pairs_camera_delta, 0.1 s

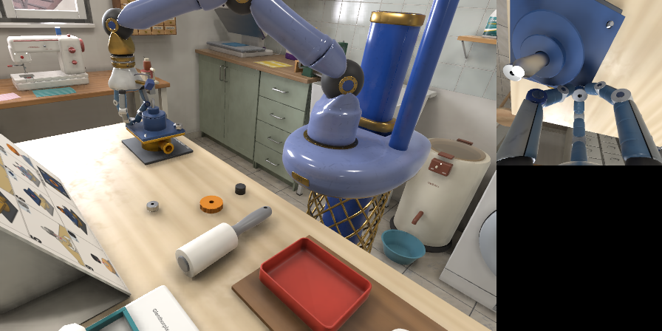R -344 -138 880, -6 88 48, -86 20 -47, 20, tips 0 -17 146, 16 9 146, -16 9 147. Base. Camera 410, 6 -88 -48

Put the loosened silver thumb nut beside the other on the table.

position x=+0 y=-1 z=-1 rotation rx=+0.9 ry=-13.1 rz=-7.2 grip=-15 thumb thumb_x=+0 thumb_y=+8 thumb_z=-4 index index_x=-10 index_y=-6 index_z=-5 middle middle_x=+12 middle_y=-7 middle_z=-7 | base forward=+0 left=+0 turn_left=+0.0
